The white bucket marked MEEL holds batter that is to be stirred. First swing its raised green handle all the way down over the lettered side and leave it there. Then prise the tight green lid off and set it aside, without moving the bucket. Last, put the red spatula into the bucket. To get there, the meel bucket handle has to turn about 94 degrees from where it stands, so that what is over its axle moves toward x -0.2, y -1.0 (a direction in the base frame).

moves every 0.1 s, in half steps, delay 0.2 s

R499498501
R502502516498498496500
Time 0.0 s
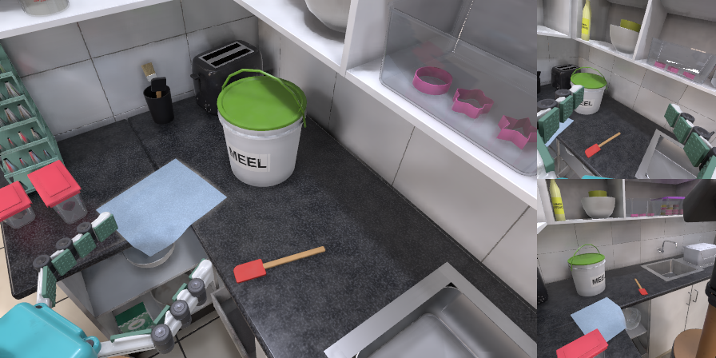C547 R470578302547510588588496453116

R507508537496494490500
R511512561492488482500
R513516579491484478500
R516520590490484476496
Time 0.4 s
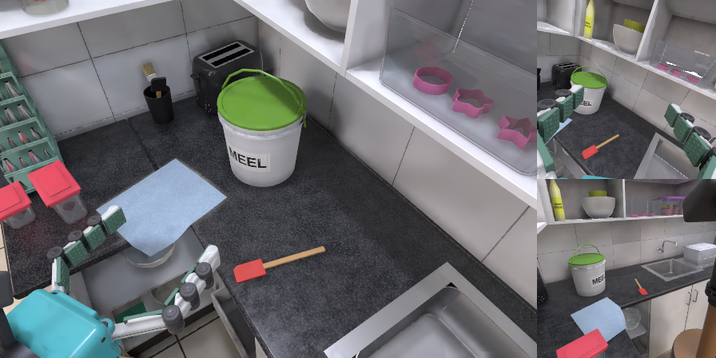C547 R472580308545509589589490456116

R517522596488484472500
R518522597488482472484
R518522597488482472500
R518522597488482472483
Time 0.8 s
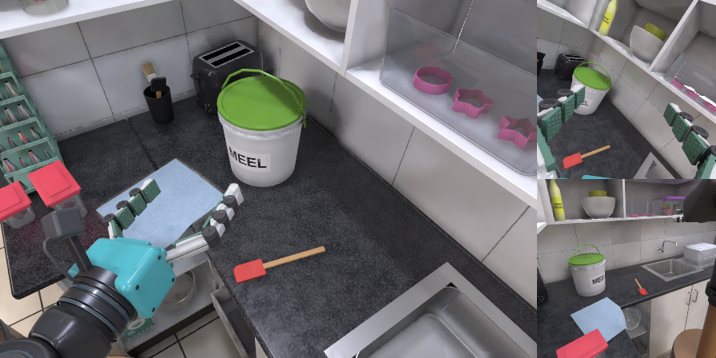C547 R476585328534509593590469470110

R518524597488482472500
R519524599488482472477
R519522599488482472500
R519522599488482472478
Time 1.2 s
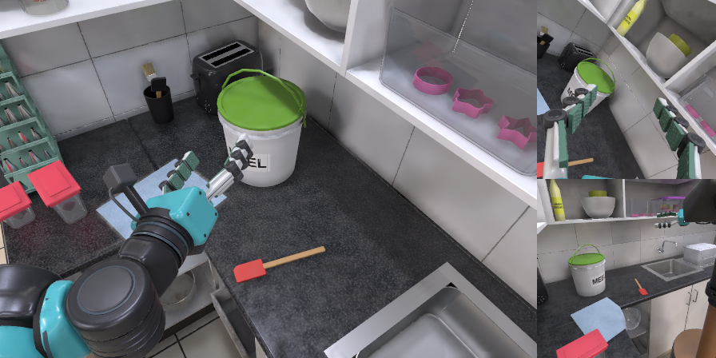C547 R480590350523512597585449486086

R519522599488482472500
R521522597488482472482
R521524597488482472500
R519524599487482471477
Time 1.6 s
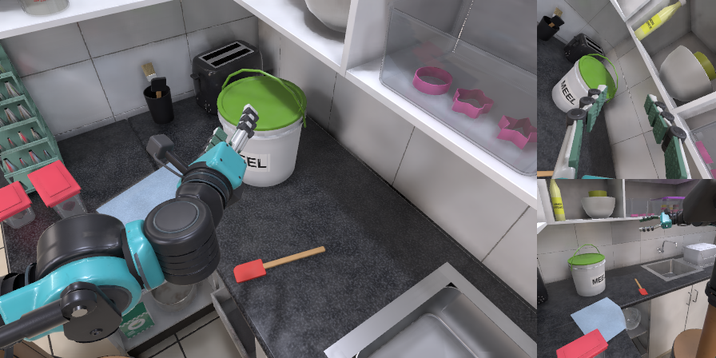C547 R485595371513516598572431502059

R519522599488482472500
R521522597488482472478
R521522597488482472500
R518522597488482472500
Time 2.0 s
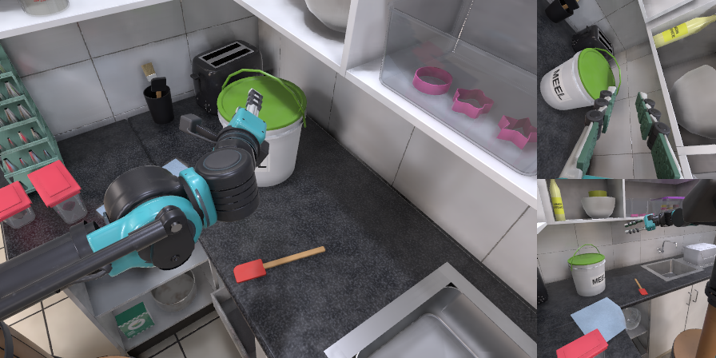C547 R490601393504524597555418518029

R518522597488482472500
R519522596487482473500
R518522594487482473500
R512522586491486478500
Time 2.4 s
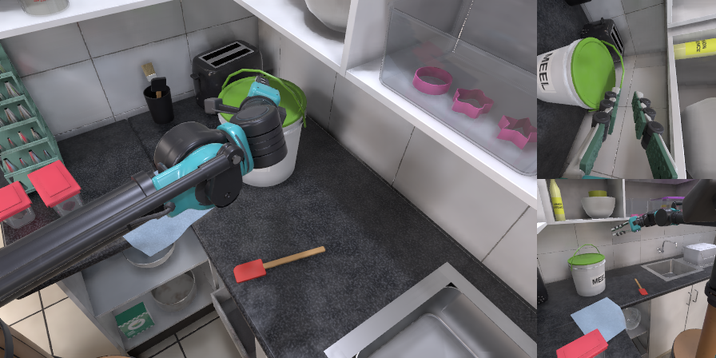C547 R494606415496533594533411532020

R505520571494492486500
R500514547497496492500
R499504518
hold
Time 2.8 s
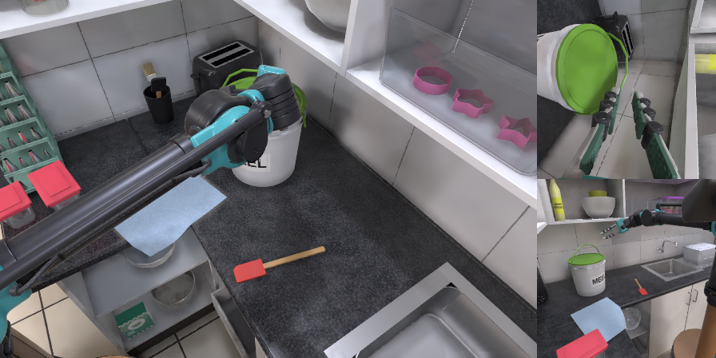C547 R497612433493540591518410541020

hold
hold
hold
hold
R496494496
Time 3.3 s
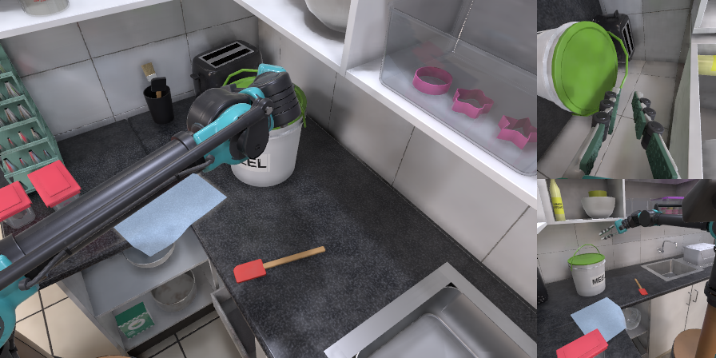C547 R497612434493540591517410541020

hold
hold
hold
R495504517500502500500
R493514540500504500500
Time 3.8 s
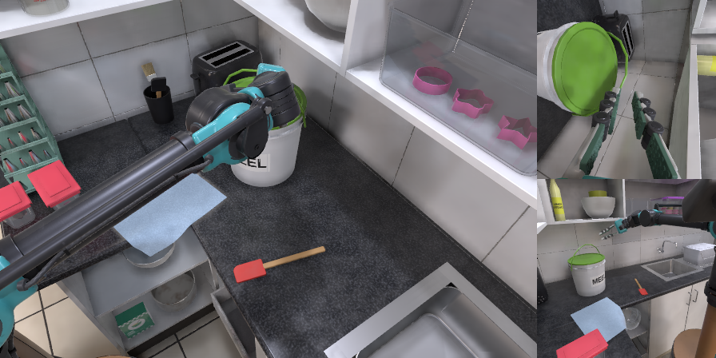C547 R496612434493540591517410541020

R490524562500504500500
R489528572500506500500
R490528568
R492522558500504500500
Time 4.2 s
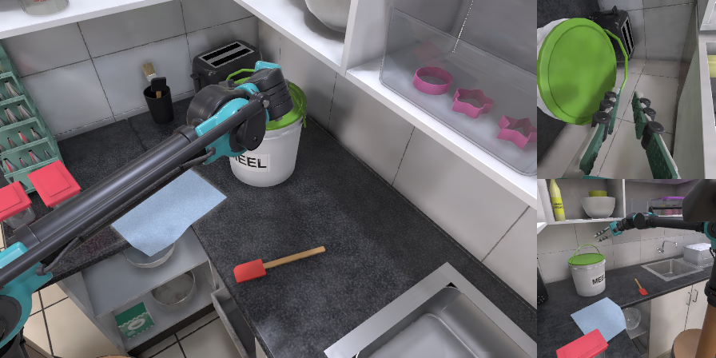C547 R495616445495540591518410540020

R494518550
R494516544
R497514538
R495512528
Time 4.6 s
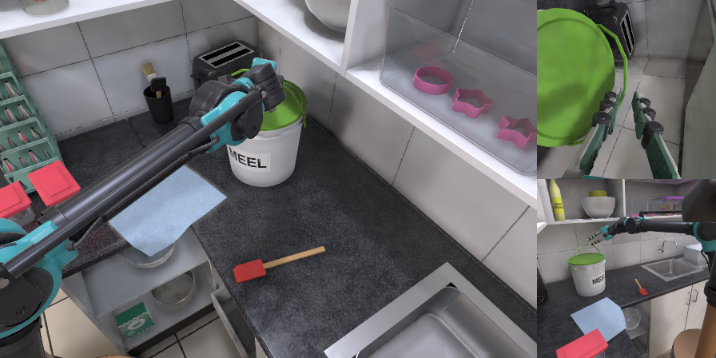C547 R494622458497540591519410540020

R490512499
R481512468
R473514444499500501500
R469520434496500502500
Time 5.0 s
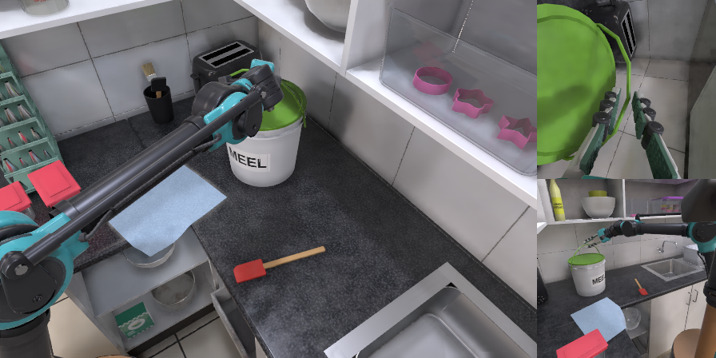C547 R493626461497540591519410540020

R466526432494500503500
R467530433494500503500
R469534437493500502500
R470540444
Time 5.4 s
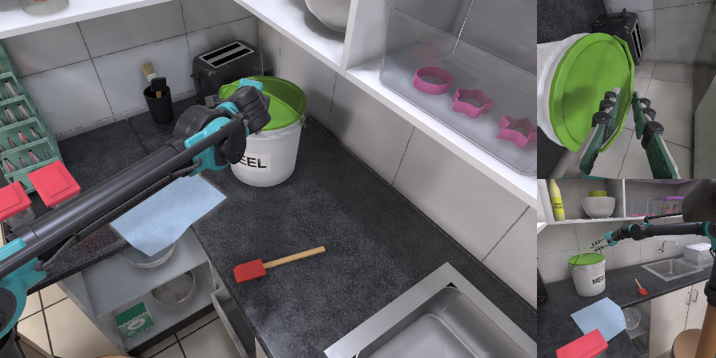C547 R486631447497542591521412542020

R476542455500498500500
R484544465506498497500
R487546473517500491500
R488548478525500488500
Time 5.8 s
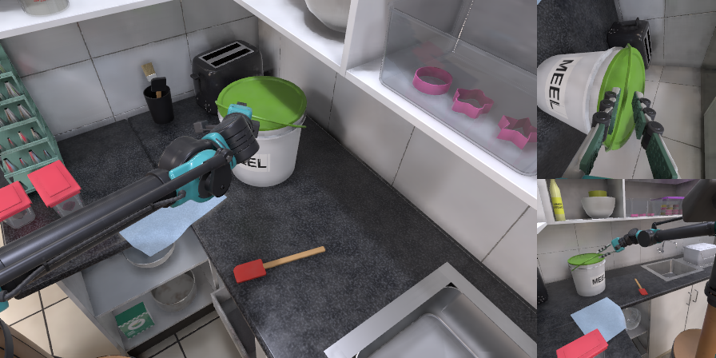C547 R480641436497543590521412542020

R491550480528500485500
R493552485527500487500
R494554492515500493500
R497556497
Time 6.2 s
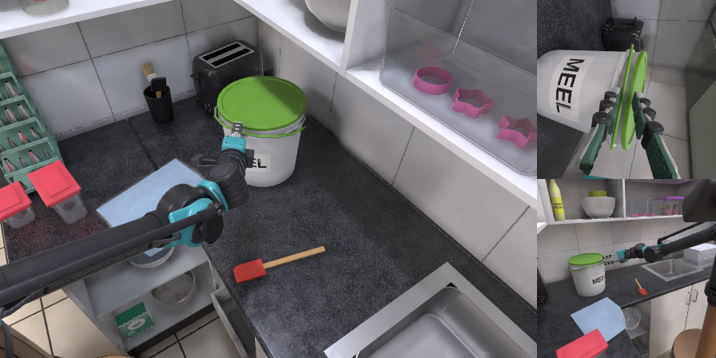C547 R478652432500524597512404524020

R500550500
R500542503
R499522501
R499504499
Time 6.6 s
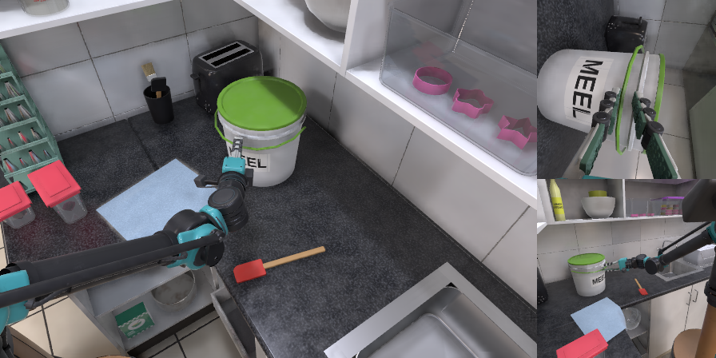C547 R478664431501520598510402520020

hold
hold
R491492483
R488484469501500499500
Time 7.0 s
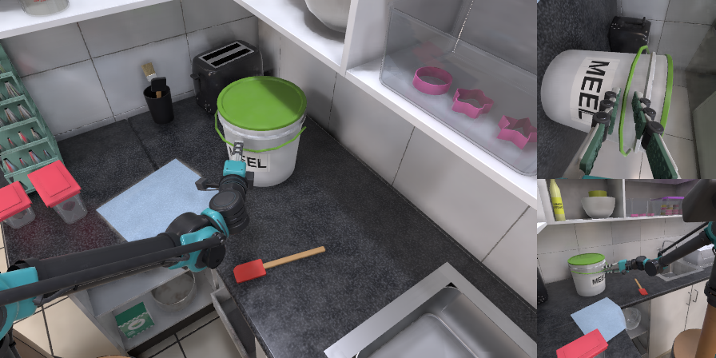C547 R478666431500520598510403520020

R511468469507498496500
R539458479514496494500
R558454491518494492500
R562452501520494491500
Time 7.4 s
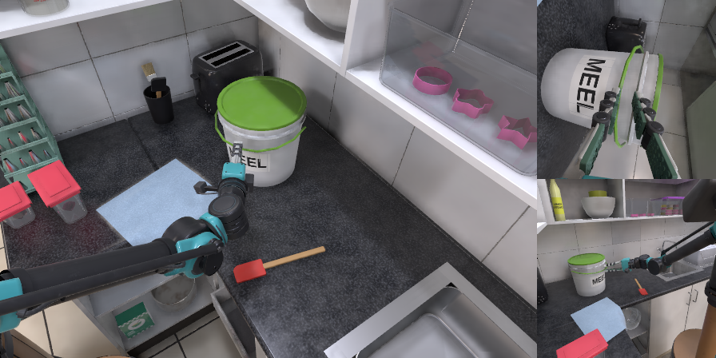C547 R480662426500517599508402517020

R561454506520496491500
R552460506518496492500
R530476512
R510488521504500498500
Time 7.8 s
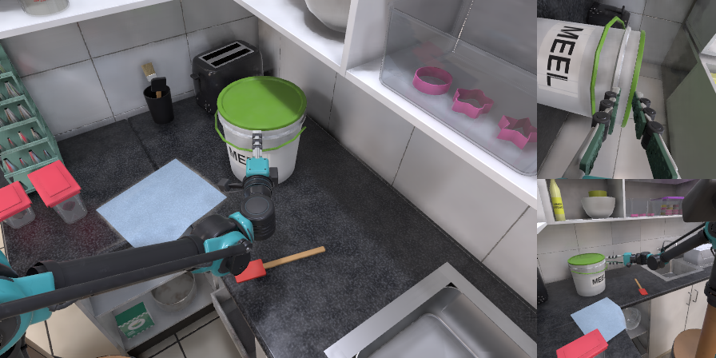C547 R493652427496504600501400504020

R499494521
R498498520
R497498511
hold
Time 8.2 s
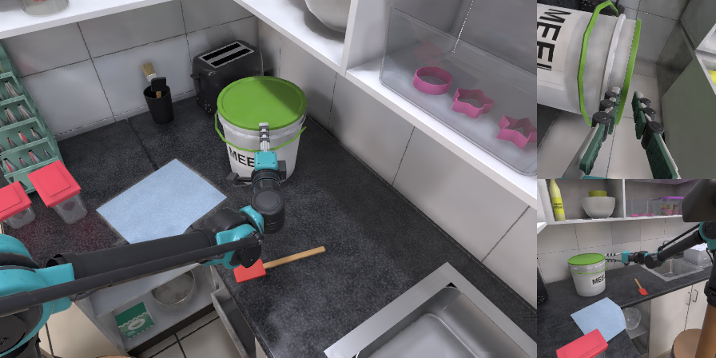C547 R496650431496501600500400501020

R497496500500500500480
hold
hold
hold
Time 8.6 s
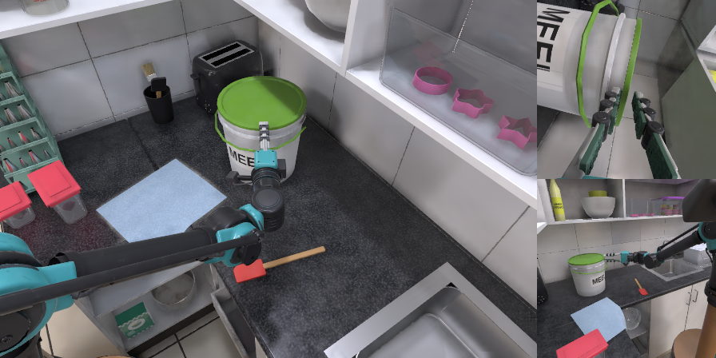C547 R496651432496501600500400501020

R497494500503500500500
hold
hold
hold
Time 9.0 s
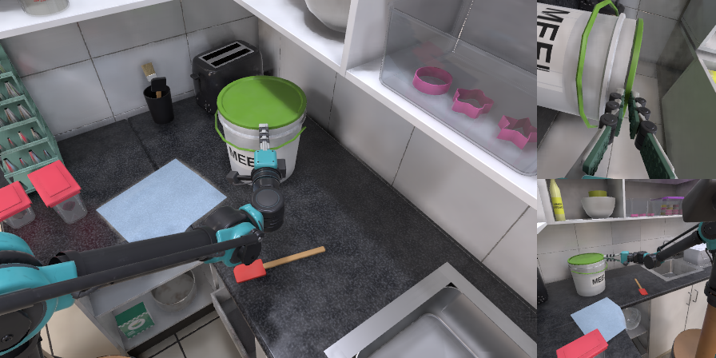C547 R496651432496500600500400500007

R499488499497500500500
R499480499494500500500
R497472497494500500500
R498468496
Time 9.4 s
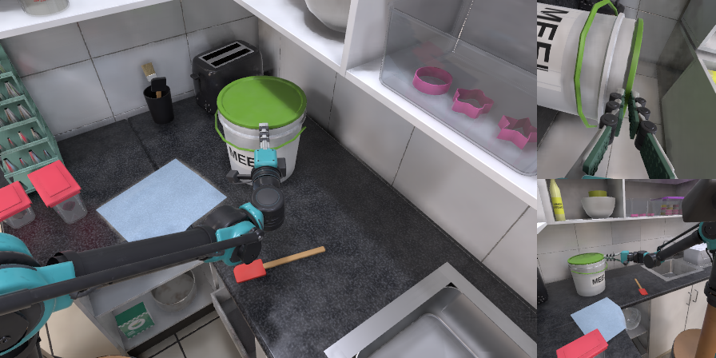C547 R496649432496502600500400502007

R498466493
R498468493
R497478494
hold
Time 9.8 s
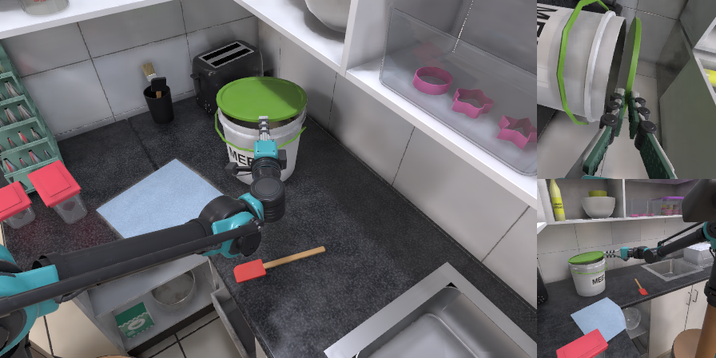C547 R496643431496504600500400504006

hold
hold
R498516493501500499500
R498536487504500498500
R500540486504500501500
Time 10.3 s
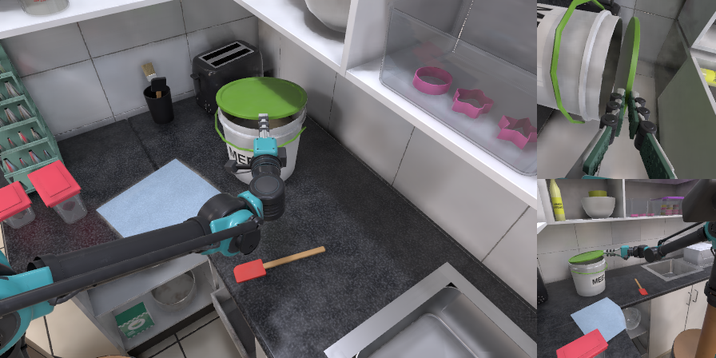C547 R496642431496504600500400504006

R500534489501500501515
R500518492500500500512
hold
hold
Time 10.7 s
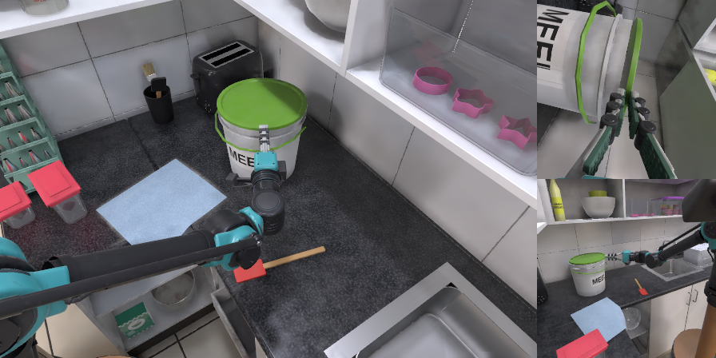C547 R496650429496500600500400500006

hold
hold
R497496500
R496498507
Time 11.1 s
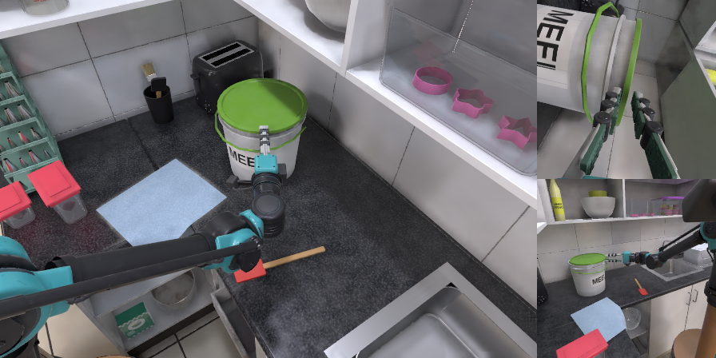C547 R496651428496500600500400500018

R498498514
R497498511
hold
R497496497
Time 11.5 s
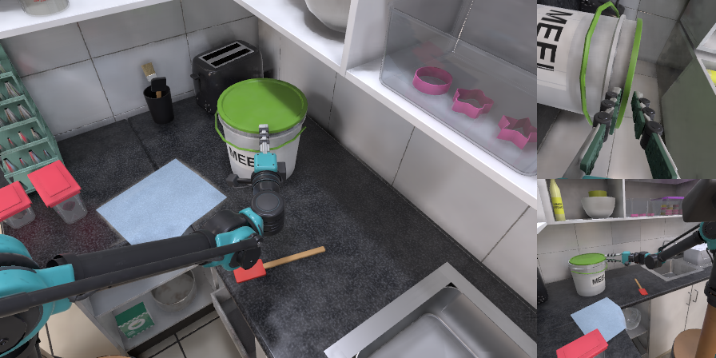C547 R496651430496500600500400500018

R498496496500500500482
hold
hold
hold
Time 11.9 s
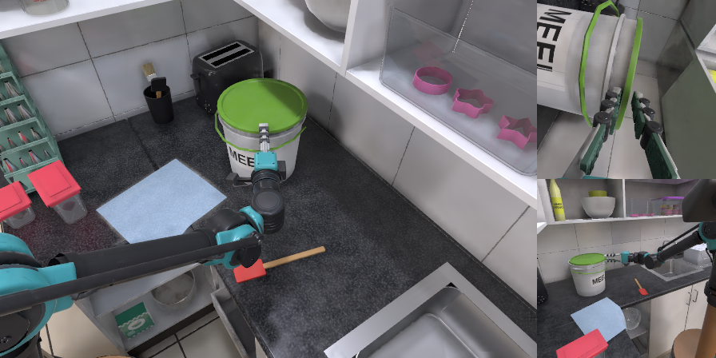C547 R496651431496500600500400500018

hold
hold
hold
hold
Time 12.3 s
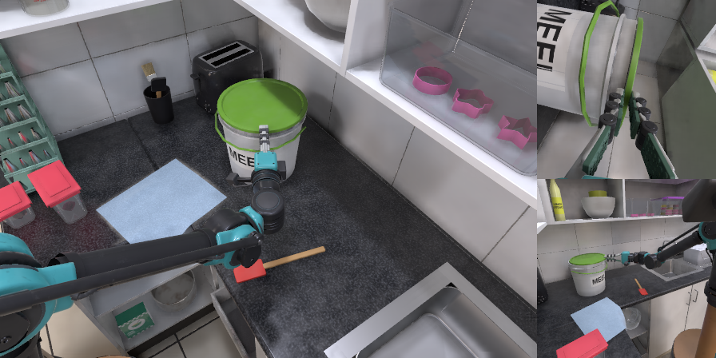C547 R496651431496500600500400500008

hold
hold
R499478499
R499460499499500499500
R497456497
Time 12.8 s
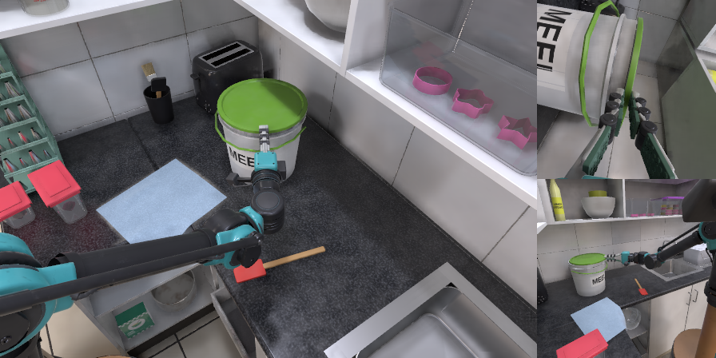C547 R496651431496500600500400500008

R497462497500500500500
R497478497
hold
R499496499
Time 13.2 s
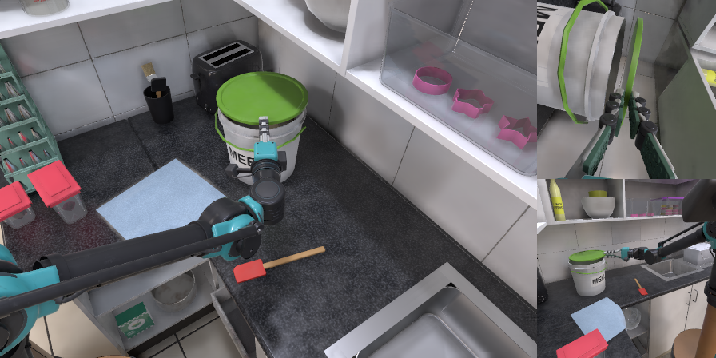C547 R496643431496502600500400502008

hold
hold
hold
R519496485
R545496471
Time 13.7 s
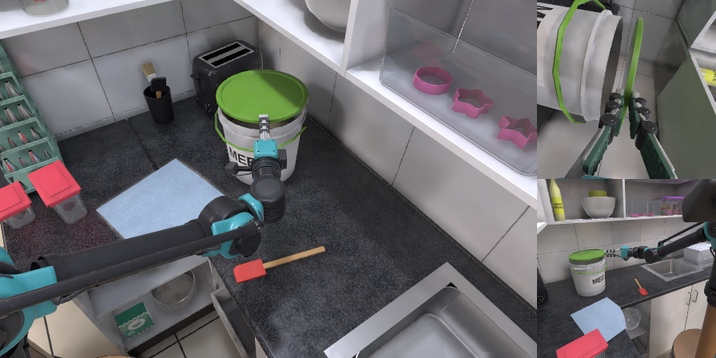C547 R496642431496502600500400502008

R568496457
R582496448
R589496444
R591496445
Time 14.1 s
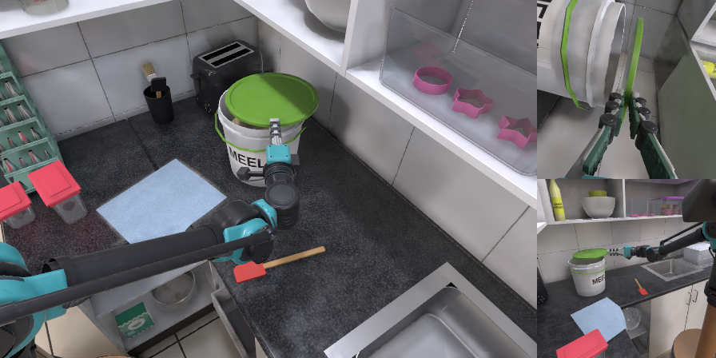C547 R505642425496502600500400502008

R591496445501502501500
R591494445503502503500
R591494445
R591498448
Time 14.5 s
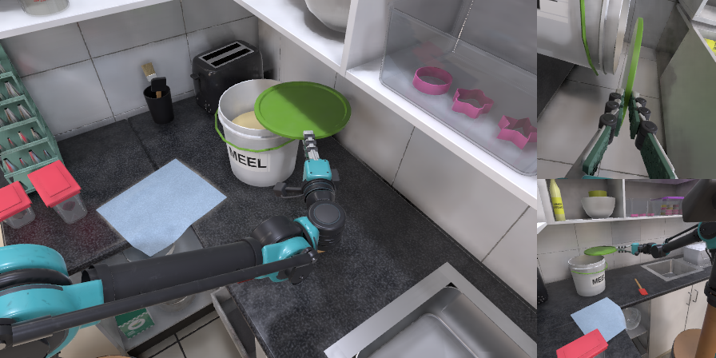C547 R525642413496502600500400502008

R589510450497500500500
R585524451492498500500
R573550461486494500500
R557574472480490498500
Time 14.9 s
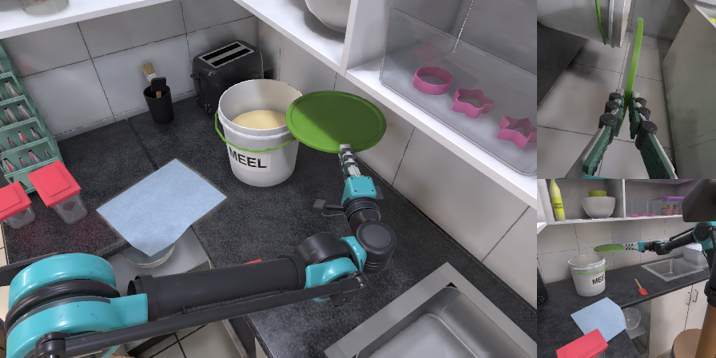C547 R546643402495503600501400503008

R542590482474486495500
R532598486473486494500
R524600492476486494500
R517596494479486493500
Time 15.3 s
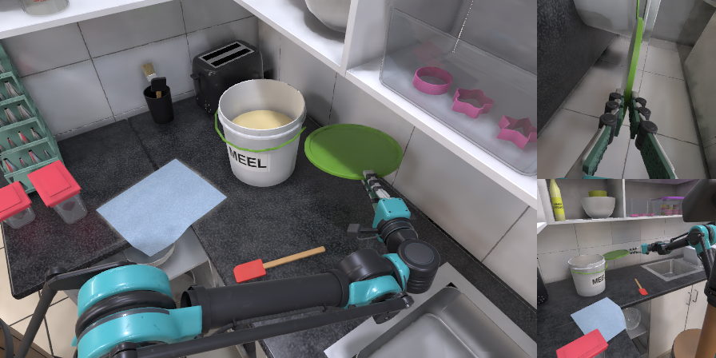C547 R560659395488518598499402518008

R508582494484492496500
R501564496
R498550496
R497540497500498500519
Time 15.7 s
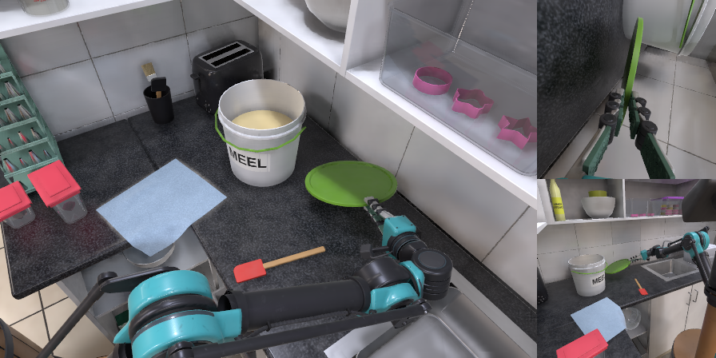C547 R564681394480533592493406533008

R499520499
R499502499
hold
hold
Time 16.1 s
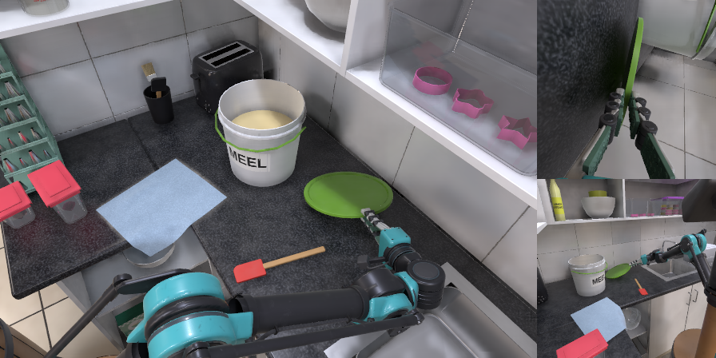C547 R564691394479534592493406533008

hold
R497498497499500499500
R498508496491500497500
R500520492486500498500
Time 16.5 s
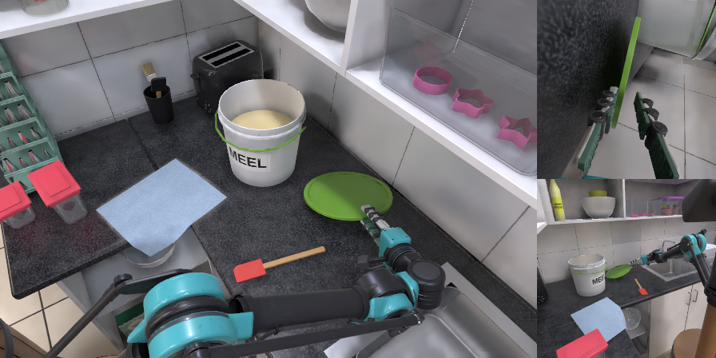C547 R564691394479534592493406533027

R500530489480500495500
R500534489476500494500
R498534493476500494500
R498532493476500494500
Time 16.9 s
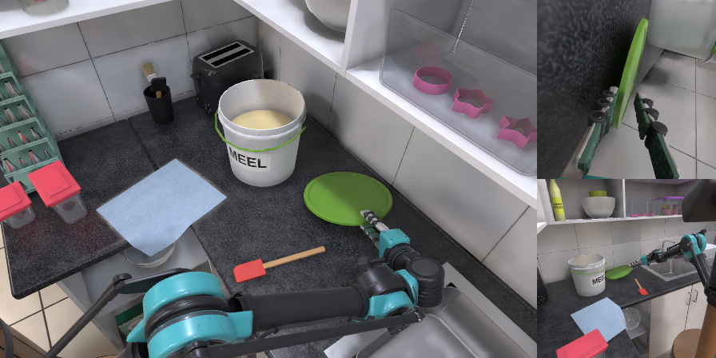C547 R565696392480543588491410542027

R498524496480502495500
R498514496484502496500
R497506497
hold
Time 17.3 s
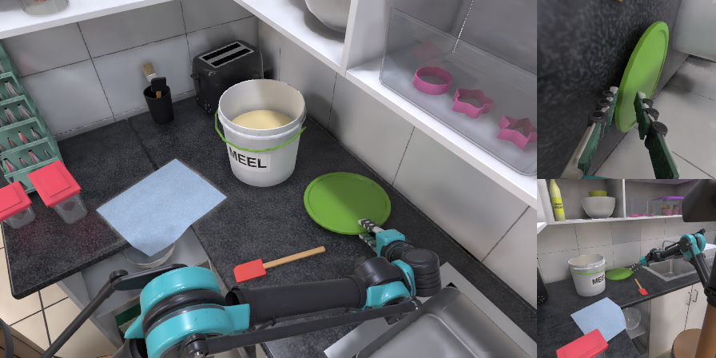C547 R565703391482559579487419557027

hold
R499494499
R499494499499500499500
R498496496493500499500
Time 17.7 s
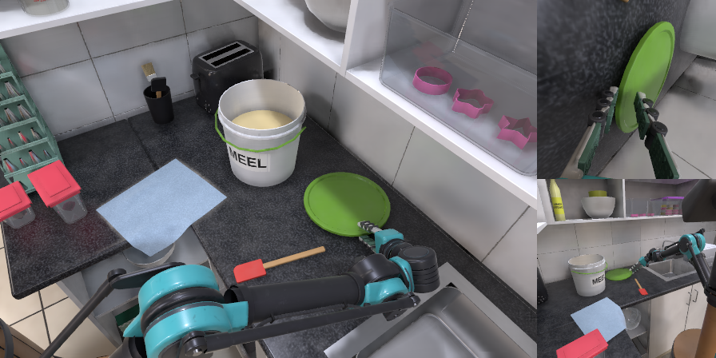C547 R565705391483561577487421560027

R497496494486500498500
R500496489484500496500
R502494480487500496500
R504488473491500497500
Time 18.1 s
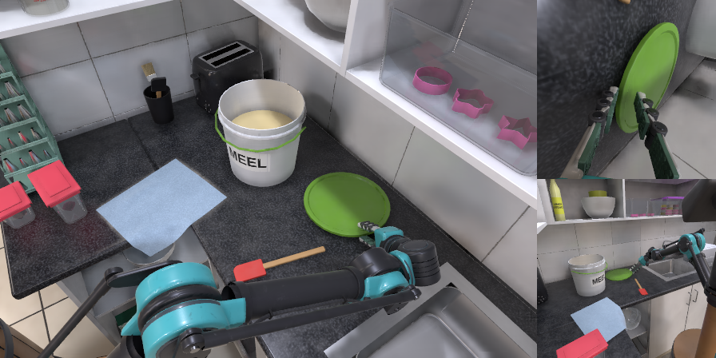C547 R565704390484567572486426566027

R499482472494500500504
R487478479487496502500
R473478488477494501508
R459480494470492502500
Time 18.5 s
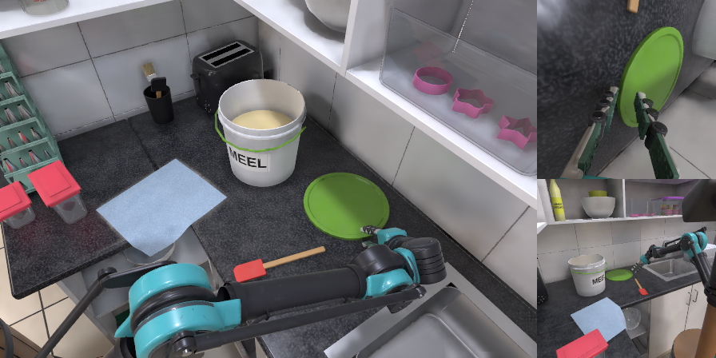C547 R566702385484572567485431571027

R452480496468492502513
R450482497466492504500
R450484497466492504504
R450484497466490504500
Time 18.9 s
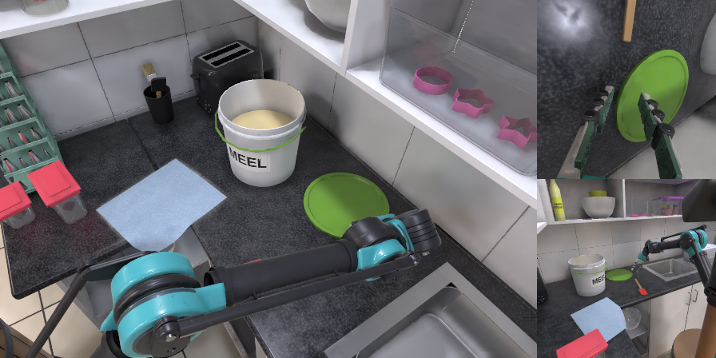C547 R557699384479585548481448583040

R449484496466490504500
R449486496466492504500
R450484497466492504500
R450484497466490504500
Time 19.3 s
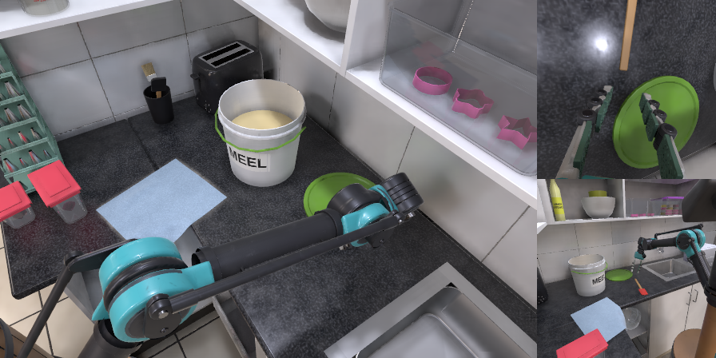C547 R546696383474594523477471593044

R453484497468490502500
R460486495473494502500
R469488498480496503500
R482492499489496503500
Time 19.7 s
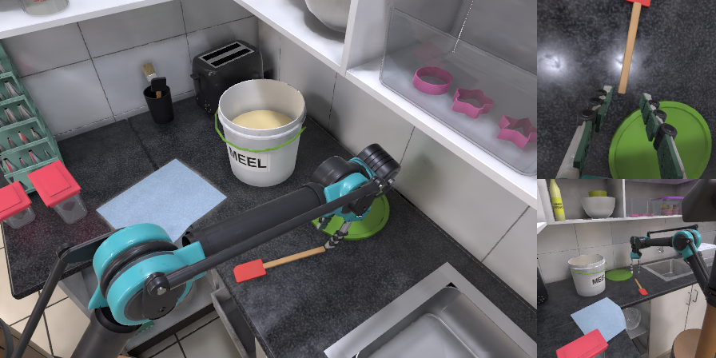C547 R536693383472596498471493595044

R493496499496498502500
hold
hold
hold
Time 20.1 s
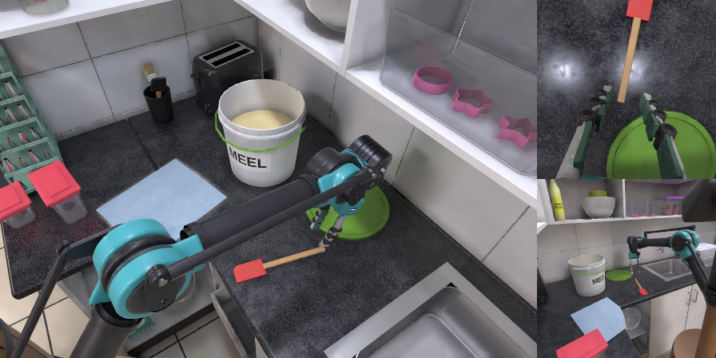C547 R533692383471595490469500595044

hold
R498524496500500500495
R498550493500500500490
R500552494
R498542496500498500500
R497534497
